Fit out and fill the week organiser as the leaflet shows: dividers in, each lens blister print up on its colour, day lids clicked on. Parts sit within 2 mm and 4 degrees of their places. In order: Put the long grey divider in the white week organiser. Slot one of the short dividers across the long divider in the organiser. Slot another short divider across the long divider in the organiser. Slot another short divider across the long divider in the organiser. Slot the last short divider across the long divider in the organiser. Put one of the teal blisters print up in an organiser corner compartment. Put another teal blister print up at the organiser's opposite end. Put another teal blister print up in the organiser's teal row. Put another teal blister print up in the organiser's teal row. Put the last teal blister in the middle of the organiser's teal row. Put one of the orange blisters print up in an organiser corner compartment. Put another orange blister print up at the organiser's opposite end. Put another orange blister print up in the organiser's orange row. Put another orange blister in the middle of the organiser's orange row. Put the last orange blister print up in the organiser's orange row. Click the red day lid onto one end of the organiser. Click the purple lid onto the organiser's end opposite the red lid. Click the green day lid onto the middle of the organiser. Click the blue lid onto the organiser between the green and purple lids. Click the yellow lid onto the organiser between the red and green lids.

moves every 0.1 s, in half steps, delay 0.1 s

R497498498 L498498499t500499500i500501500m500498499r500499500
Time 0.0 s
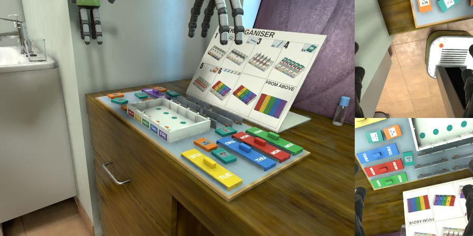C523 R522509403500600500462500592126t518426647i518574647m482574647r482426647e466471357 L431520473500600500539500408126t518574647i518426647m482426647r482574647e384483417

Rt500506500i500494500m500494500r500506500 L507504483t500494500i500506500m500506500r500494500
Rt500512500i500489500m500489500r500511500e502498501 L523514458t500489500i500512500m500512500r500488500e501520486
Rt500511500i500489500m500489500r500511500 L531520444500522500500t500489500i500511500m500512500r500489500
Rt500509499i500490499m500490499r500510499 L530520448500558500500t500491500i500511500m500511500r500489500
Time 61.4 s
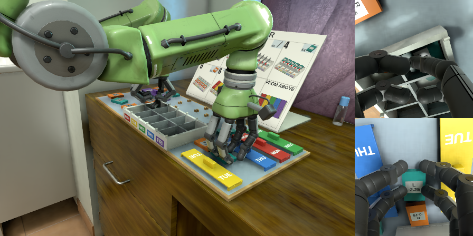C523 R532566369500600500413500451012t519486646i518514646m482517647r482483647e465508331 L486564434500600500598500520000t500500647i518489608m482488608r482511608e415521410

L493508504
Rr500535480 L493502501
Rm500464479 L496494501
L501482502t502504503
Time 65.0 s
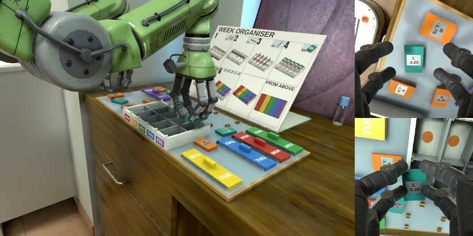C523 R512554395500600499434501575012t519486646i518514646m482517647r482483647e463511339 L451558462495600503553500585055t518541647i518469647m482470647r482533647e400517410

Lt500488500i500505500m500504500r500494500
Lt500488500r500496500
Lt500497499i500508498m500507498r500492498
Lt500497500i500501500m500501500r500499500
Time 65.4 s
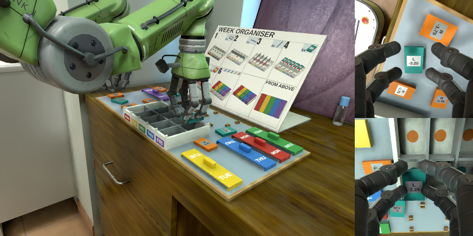C523 R510555397500600500442500581012t519486646i518514646m482517647r482483647e463512339 L451558462494600504552500585031t518525647i518477647m482477647r482523647e400517410

R499508498502500499500 L502512499t500497500
R500520497 L505530496t500497500
R500526497 L505528496i500499500r500501500
R502522499
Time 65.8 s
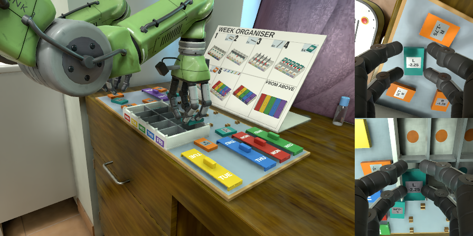C523 R510558397500600500442500581012t519486646i518514646m482517647r482483647e462514339 L452562461494600503553501585028t518522647i518478647m482479647r482522647e400519410

R499514498 L499508498
L499518498
R497500497500500497500 L499522498
L499516498
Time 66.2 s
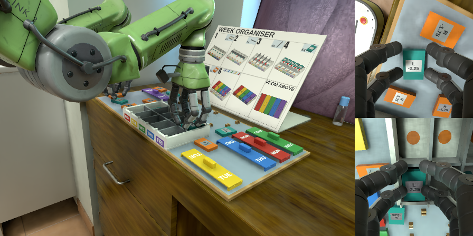C523 R510560397500600500442500581012t519486646i518514646m482517647r482483647e462514339 L452564461494600503553500585027t518522647i518478647m482478647r482522647e400520410

hold
hold
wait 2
Rt500498500i500502500m500465479r500535479 L499500498t500498500i500501500m500502500r500498500
Rt500493500i500507500m500470481r500530481 Lt500495500i500505500m500505500r500494500
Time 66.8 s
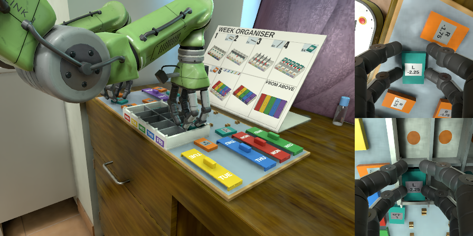C523 R510560397501600500442500581012t519486646i518514646m482517647r482483647e462515338 L452566461494600504553500585027t518522647i518478647m482478647r482522647e399520409

Rt500488500i500513500m500477484r500523484 Lt500495500m500505500
Rt500488500i500512500m500481486r500519486 Lt500495500i500505500m500501500r500499500
Rm500483488r500517488 Lt500498499i500503499m500504498r500496498
Ri500504500m500484490r500516490 Lt500494498i500509497m500511496r500489496
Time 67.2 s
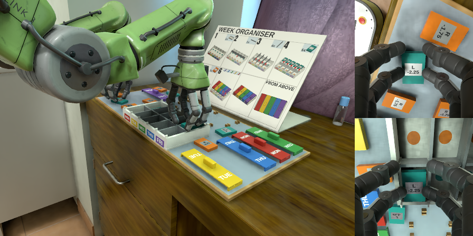C523 R510560397501600500442500581035t519474646i518525646m482518645r482482645e462514338 L452566461494600504553500585017t518517647i518483647m482481647r482519647e399520409

Rm500486493r500514493 Lt500493497i500511496m500514495r500486495
Rm500487494r500512494 Lt500493498i500510497m500514496r500486496
Rm500489496r500511496 Lt500495498i500507497m500515495r500485495
Rm500491497r500509497 L499500498500498500500i500505498m500516494r500484494
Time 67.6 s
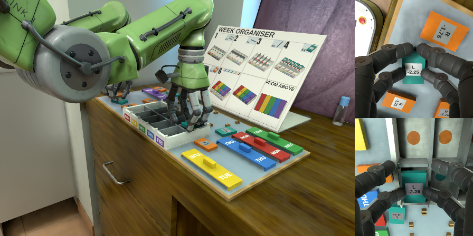C523 R510560397501600500442500581042t519471646i518529646m482518643r482482643e462514338 L452566461494600504553500585000t518509644i518494643m482483646r482517646e399520409

Rm500493498r500507498 Lt500506503i500491504m500504500r500497500
Rm500495499r500505499 L499500498500500500500i500491504
Rm500497500r500503500 Lm500505500r500496500
Rm500499501r500501501 L499502498
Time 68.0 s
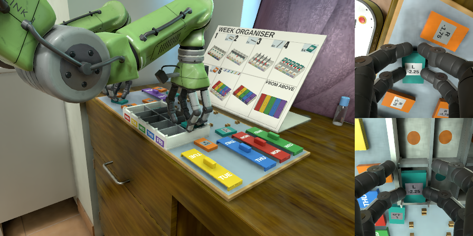C523 R510560397501600500442500581042t519471646i518529646m482518643r482482643e462514338 L452566461494600503552500585009t518513646i518488646m482483647r482517647e399520409

Rm500501501r500499501 Lm500506499r500495499
Rm500504501r500496501 Lr500494499
Rm500508502r500492502 Lm500507498
Rm500509502r500491502 Lr500493498
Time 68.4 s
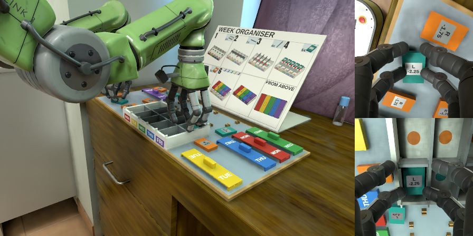C523 R510560397501600500442500581042t519471646i518529646m482519644r482481644e462514338 L452566461494600503552500585012t518514647i518486646m482483648r482517648e399520409

Lm500508498
Rm500504501r500496501 Lm500508497r500493497
Lm500509497r500492497
R500498500t500501500i500499500m500499500r500501500
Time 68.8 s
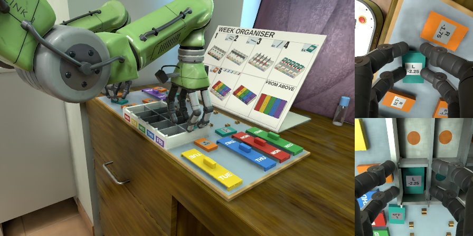C523 R510560397501600500442500581042t519471646i518529646m482528647r482472646e462515338 L452566461494600503552500585012t518514647i518486646m482483648r482517648e399520409

R511486504500502500500t500504500i500496500m500495500r500505500 L499498498m500510497r500491497
R528470508500504500500 L499488498r500490497
R561470513500508500500t500504500i500496500m500495500r500505500 L505464493500488500500m500511496
R592484521500512503500t500504500i500496500m500496500r500504500 L515438484502472499500r500489496
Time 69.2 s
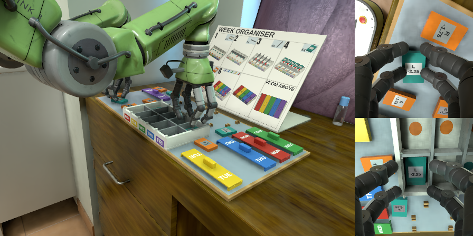C523 R516556398501600500444500583034t519475646i518525646m482524647r482477646e466512342 L452563461494600503550500587012t518514647i518486646m482483648r482517648e400519410

R596500520500512503500t500504500i500496500 L543434461502452499500m500512496
R580512516500510500500i500496499m500496499r500504499 L575450430499434498500m500512495r500488495
R549514508t500500501i500500501m500499500r500501500 L593472409499424498500
R521506503t500501500i500498500m500497500r500502500 L598486400499422498500m500513495r500487495
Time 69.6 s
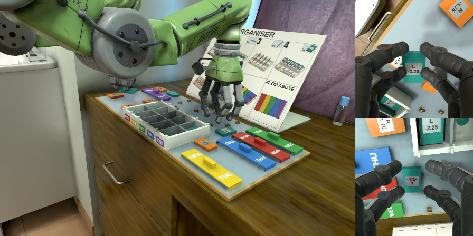C523 R533558402499600499450500587026t519479647i518521646m482520646r482480646e478508350 L465553449494600501510499599012t518514647i518486647m482483648r482517648e405510410

Ri500500501m500501501r500499501e501504502 L603494399499420498500e553452497
Ri500499500m500501500e500506500 L603498399497420500500m500514495r500486495e563454496
Rr500499500 L592506411497428500500m500514494r500486494
L575516428499440498500m500515494r500485494
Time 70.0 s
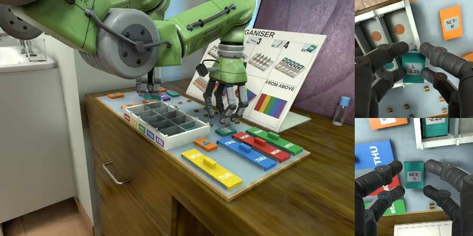C523 R533558402500600500450500587025t519480646i518521647m482520647r482480647e478509350 L486553429493600498457499590012t518514647i518486647m482483647r482517648e417502409

L547514454499460498500
L521506479r500484493
Lm500516493
L497498500r500483493
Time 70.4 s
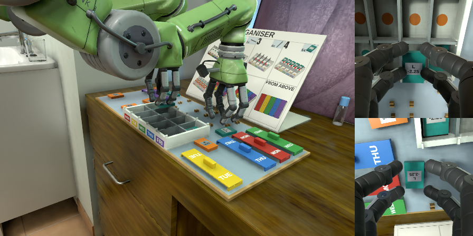C523 R534558402500600500450500587025t519480646i518521647m482520646r482479647e478509350 L492555423494600496442499581012t518514647i518486647m482483648r482517647e421501408

Lm500517493
Lm500517492
Lm500518492r500482492
R499506498500502500500 L499504498
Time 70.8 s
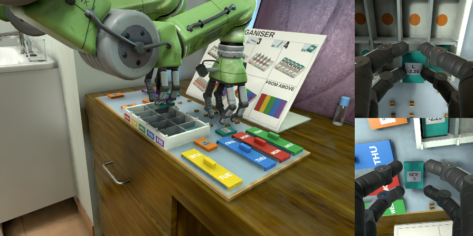C523 R533558402500600500450500587025t519480646i518521647m482520646r482479647e478509350 L492555423494600496442500582012t518514647i518486647m482483647r482517647e421501408

R500522500 L497516500500498497500m500519492r500481492
R500534500 L497526500
R500534500 L497526500m500520491r500480491
R500526500 L499518498502500499500
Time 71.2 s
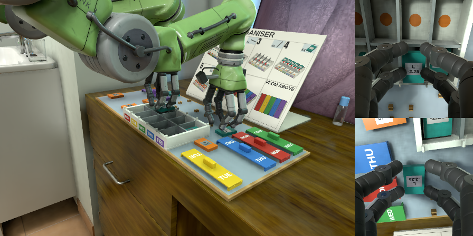C523 R534563402500600500451500587025t519480646i518521647m482520646r482479647e478510350 L492559423495600496441501581012t518514647i518486647m482483647r482517647e420503408

R497518500 Lr500479491
R496510498 Lm500521490r500479490
L497498500r500478490
Lm500522490
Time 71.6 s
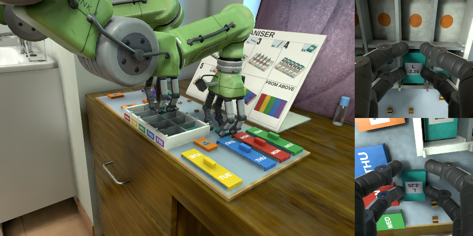C523 R534566402500600500451500587025t519480646i518521647m482520646r482479647e478511350 L492560423496600497441500581012t518514647i518486647m482483647r482517647e419504408

Lr500477490
Lm500523490r500477489
Rt500504500i500495500m500496500r500504500 Lt500505500i500495500m500519490r500481490
Rr500505500 Lt500510500i500490500m500512491r500487491
Rt500504500i500495500m500495500r500505500 Lt500514500i500486500m500506493r500493492
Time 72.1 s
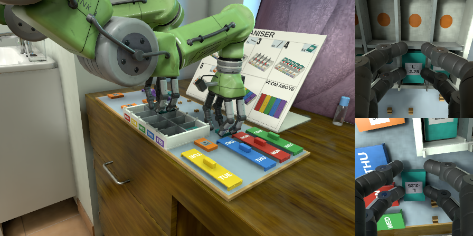C523 R534566402500600500451500587021t519482646i518519647m482519646r482481647e478511350 L492560423496600497441500581017t518517647i518483647m482483647r482517647e419504408

R499500498t500501499i500497499m500497499r500503499 Lt500510500m500504494r500495494
Rt500505498i500492497m500492497r500508497 Lm500503496r500497496
Rt500508497i500488495m500486495r500514495 Lm500502498r500499498
Rt500510496i500486494m500483493r500517493 Lm500500499r500501500
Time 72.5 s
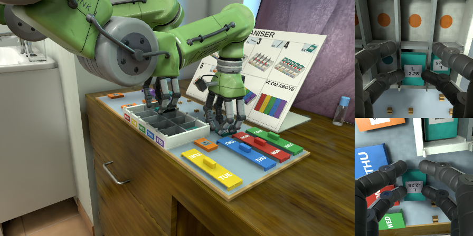C523 R534566402500600500451500587005t519488644i518509644m482517646r482483647e478511349 L492560423496600497441500581041t518529647i518471647m482481642r482518642e419504408

Rt500506498i500491496 Lm500498501r500503501
Lm500496502r500505502
Rt500498502i500503502m500490497r500510497 Lm500492504r500508504
Rt500495502i500507503m500495498r500505498 Lm500492503r500508503
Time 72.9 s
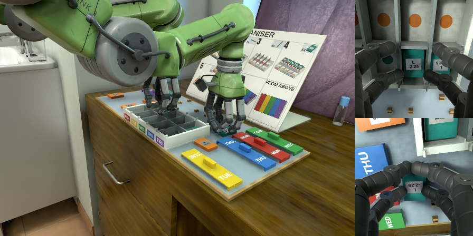C523 R534566402500600500451500587000t519492643i518505642m482517646r482483646e478511349 L492560423496600497441500581042t518529647i518471647m482479644r482522644e419504408

Lm500494502r500506502
Rt500496502i500507503m500496500r500503500
Rr500504500
Rm500495500
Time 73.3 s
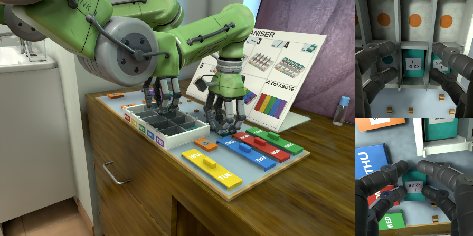C523 R534566402500600500451500587010t519486646i518512646m482517647r482483647e478511349 L492560423496600497441500581042t518529647i518471647m482472646r482529646e419504408

R499498498m500495500r500505500 L502492509500492500500t500495500i500504500m500504500r500496500
R499492498m500494499 L506476532502474499500t500494500i500505500
R497478500r500506499 L511468562503450500500t500494500i500505500m500504500r500496500
R493454501m500493498r500506498 L518476598506424500500i500504500m500504500r500496500
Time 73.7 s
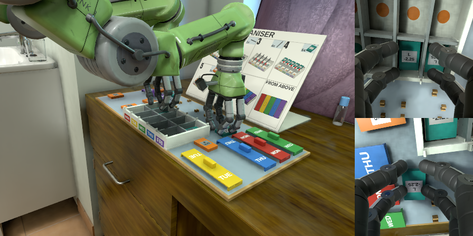C523 R534565402500600500451500587012t519486647i518514646m482517648r482483648e478511349 L493558428497600497432500573033t518524647i518475647m482475646r482526646e420503409

R476442502500496500500r500507497 L525488624506406500500t500496499i500505499m500505499r500495499
R441442508500492500500 L527494635504398499500t500499500i500501500m500500501r500500501
R408456513500490500500m500492497r500508497 L526496638506396498500t500501500m500500501r500499500
R388476514500490500500r500508497 L526498638506396498500e551470572
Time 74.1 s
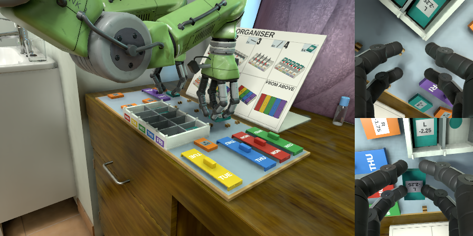C523 R526555403500600501448500585012t519486647i518514646m482517648r482483648e475510349 L498556453497600497401498516026t518521647i518478646m482477646r482523646e429496419

R390496513498490501500m500491496e448504479 L524502629506402498500t500501500m500501500r500499500e531488545
R410512509498492501500r500509496 L520510609506416498500e543472566
R437514507498494501500m500490496r500510496 L515514579505438496500e532468549
R470512502 L510508539503466497500
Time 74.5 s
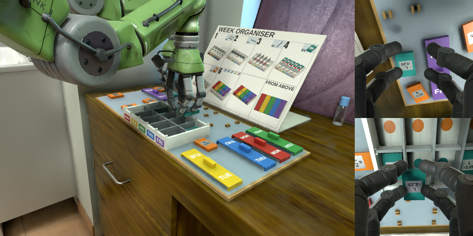C523 R505555406501600500442501582012t519486647i518514646m482517648r482483648e463512344 L503557479499600499413499450028t518522647i518478647m482478647r482522646e440488436

R489504499m500489496r500511496
L500498497
R497498497m500488495r500512495
hold
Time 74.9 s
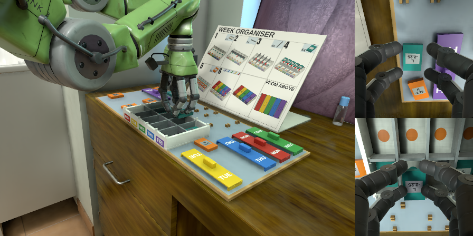C523 R504555406501600500442500582012t519486647i518514646m482517648r482483648e462512344 L504558480500600499416500446028t518522647i518478647m482478647r482522646e441488436

Rm500487495r500513495
hold
Rm500486494r500514494
L500498497
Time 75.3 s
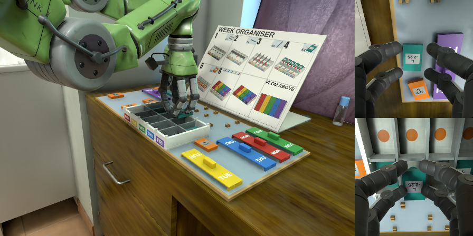C523 R504555406500600500442500582012t519486647i518514646m482517647r482483647e463512344 L504558480500600500416500446028t518522647i518478647m482478647r482522646e440488436

Rr500515494
Rm500485494
Rr500516494
R499508496m500484493r500516493 L497512500
R498520494r500517493 L497530503500502500500
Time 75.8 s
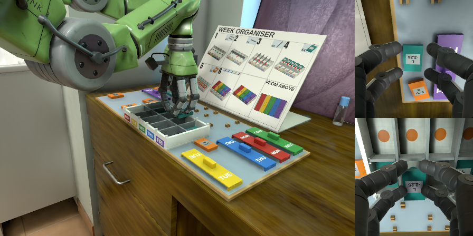C523 R504555406500600500442500582012t519486647i518514646m482517647r482483647e463512344 L504558480500600500416500446028t518522647i518478647m482478647r482522646e441488436

R499524496m500483493 L497538503
R500520497r500518493 L498532501
R500512497m500482492r500518492 L499520498
Rr500519492 L497512497
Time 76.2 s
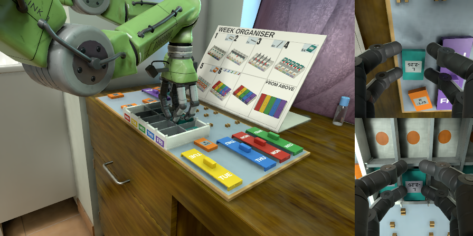C523 R504560405500600500442500582012t519486647i518514646m482517647r482483647e462514343 L504566481500600499416499447028t518522647i518478647m482478647r482522646e441490437

Rm500481492 L499504498
Rr500520492
Rm500480492
Rm500480491r500521491
Rm500479491
Rr500522491
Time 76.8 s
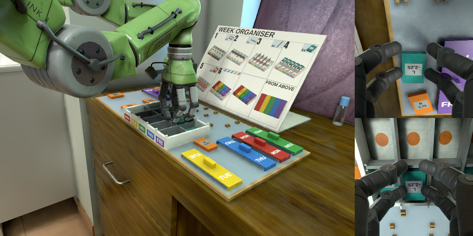C523 R504560405500600500442500582012t519486647i518514646m482517647r482483647e462514342 L504567481500600500415500447028t518522647i518478647m482478647r482522646e441490437

R498498501r500522490
Rm500478490r500523490
hold
Rm500477490
Rr500524489
Rm500476489
R500500497r500525489
R499500496m500475489r500525488
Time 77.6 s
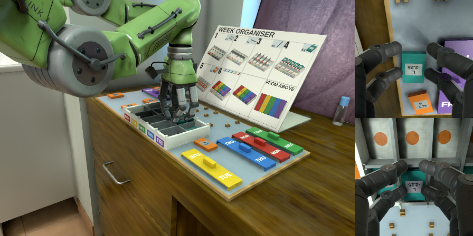C523 R504560406500600500442500582012t519486647i518514646m482517647r482483647e462514343 L504567481500600500415500447028t518522647i518478647m482478647r482522646e441490437

Rr500526488
Rm500474488
Rr500527487
hold
Rt500498500i500502500m500475488r500526487 Lt500498500i500501500m500502500r500499500
Rt500493500i500508500m500481489r500520489 Lt500495500i500505500m500506500r500495500
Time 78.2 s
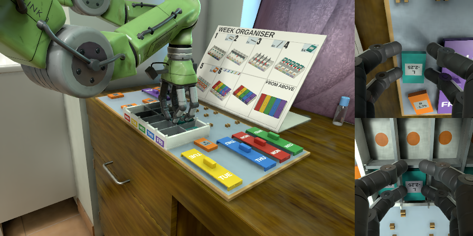C523 R504560405500600500442500582012t519486647i518514646m482517647r482483647e462514342 L504567481500600500415500447028t518522647i518478647m482478647r482522646e441490437

Rt500487500i500513500m500487491r500513490 Lt500495500
Rt500488500i500513500m500491491r500509491 Lt500495500i500505500m500506500r500495500
Ri500508500m500492493r500507493 Lt500498500i500502500m500502499r500498500
Rm500494495r500506496 L497500497t500496498i500506498m500507497r500494498
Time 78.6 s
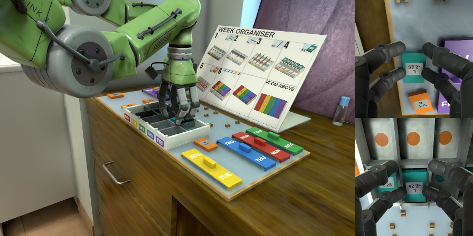C523 R504560405500600500442500582040t519472647i518528647m482518643r482482643e462514342 L504566481500600500416500447016t518516647i518483647m482483647r482518647e441490437

Rm500496497r500504498 Lt500493497i500511496m500512495r500488496
Rm500497499r500502499 Lt500489496i500516494m500518493r500482493
Rm500499500r500500501 Lm500519493
Rm500501501r500498501 Lt500496498i500506497m500518493
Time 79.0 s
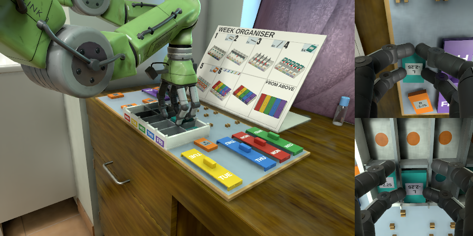C523 R504560405500600500442500582042t519471647i518529647m482518642r482482643e462514342 L504566481500600500416500447000t518507643i518495642m482483647r482518647e441490437

Rm500504502r500496502 Lt500507503i500491504m500503500r500497500
Rm500508504r500492503 Lr500496500
Rm500509503r500492503 Lm500504500r500495500
Rr500494502
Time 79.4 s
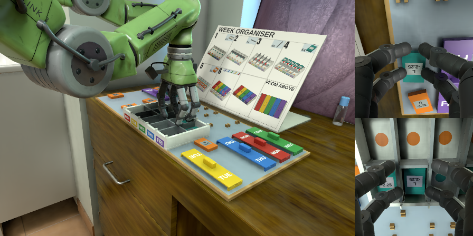C523 R504560405500600500442500582042t519471647i518529647m482524645r482476645e462514342 L504566481500600500416500447009t518513646i518488646m482483647r482517647e441490437

Lm500505499r500494499
R502498499500498500500t500502500i500498500m500499501r500501500
R506486492500482500500t500505500i500495500m500496501r500505500 L499496498m500506498r500493498
R514470483500458500500t500505500 L497486497
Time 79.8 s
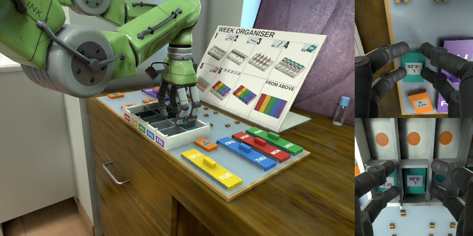C523 R504560405500600500441500581040t519472647i518528647m482528647r482473647e462514343 L504566481500600500416500446011t518514646i518486646m482483648r482517648e441490437

R527470467500430500500t500505500i500495500m500495500r500504500 L498462489502514499500m500507498r500492497
R539480450500406500500t500504499i500495499m500494498r500505499 L498436476502530499500
R546492440500396500500t500501500i500499500m500498500r500501500 L493436437500552500500m500508497
R547496438500392500500i500499500 L489450398501572502500r500491497
